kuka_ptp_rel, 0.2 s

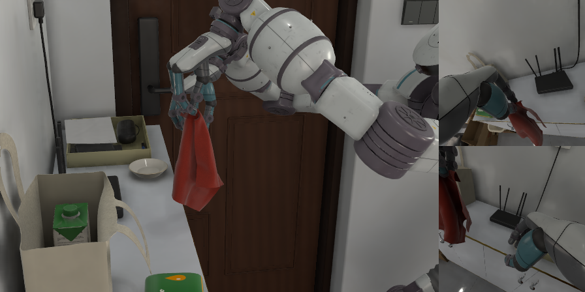R joints 112 43 -47 102 -111 85 -128, 809 -135 1110, 0 34 -94, 100 8 3, 29, tips 21 33 153, 30 83 154, 6 83 155. L joints 142 27 -72 81 64 -105 69, 860 99 1245, 2 -3 -100, -92 -40 -1, 0, tips 20 -47 152, 29 -64 155, 4 -58 153. Torso joints 313. Camera 1044 1404 1679, -18 -91 -37, -98 19 1

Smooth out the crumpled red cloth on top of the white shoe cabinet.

R: PTP_REL {A1 -3.18, A2 0.06, A3 2.33, A4 0.85, A5 0.81, A6 -4.15, A7 4.91}
R: GRIP(29.1)
L: PTP_REL {A1 2.23, A2 0.44, A3 -3.35, A4 -0.05, A5 1.57, A6 -0.42, A7 5.41}
SET_torso({t1 -1.4})
